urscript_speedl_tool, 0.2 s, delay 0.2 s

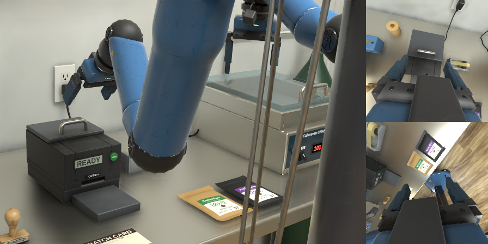R 175 273 1276, 0 100 0, 100 0 -10, 94. L -205 365 1292, -43 74 52, 77 0 64, 94. Camera 620, 2 31 95, 100 -7 0

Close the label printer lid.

halt
